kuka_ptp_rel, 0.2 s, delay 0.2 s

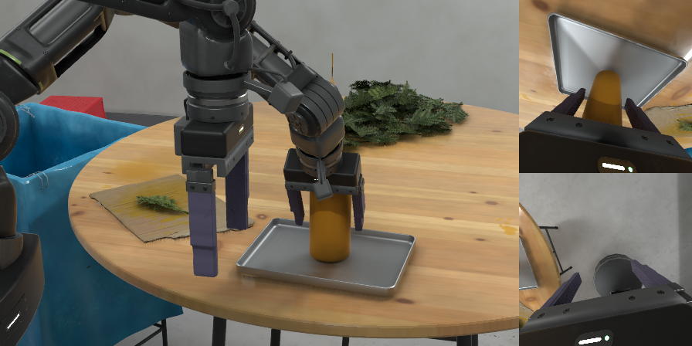R joints -48 32 -15 89 -9 72 38, 460 47 993, 0 0 -100, 0 -100 0, 110. L joints 49 36 37 100 -83 66 -62, 501 504 824, 1 50 -87, -100 1 0, 87. Torso joints 505. Camera 719 -776 1402, -24 90 -36, 97 25 -2

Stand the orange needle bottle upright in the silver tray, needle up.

R: PTP_REL {A1 0.00, A2 -0.05, A3 -0.01, A4 0.07, A5 -0.01, A6 -0.03, A7 0.00}
L: PTP_REL {A1 -0.94, A2 -0.53, A3 0.16, A4 1.06, A5 0.42, A6 0.64, A7 1.16}
L: GRIP(96.5)
